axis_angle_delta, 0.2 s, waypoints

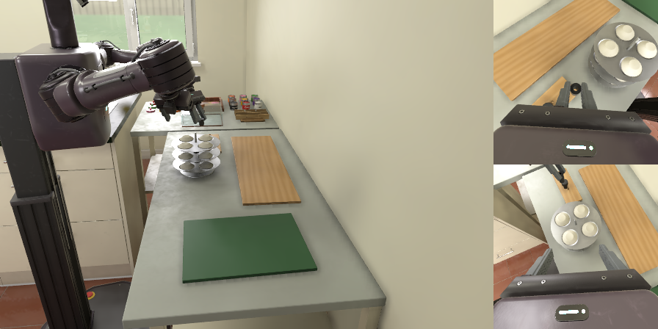R 369 26 1104, 28 49 -82, 87 -50 0, 90. L 486 310 1008, 32 -56 -77, -87 -49 0, 20. Base. Camera 237 -1154 1474, 27 87 -42, 96 -29 1

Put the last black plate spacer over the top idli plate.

right position: 0.0 0.0 0.0
left position: -1.5 -4.8 1.7; rotation: -0.04 0.03 -1.00 3.0; gripper: 1.1
base: 0.0 0.0 0.0
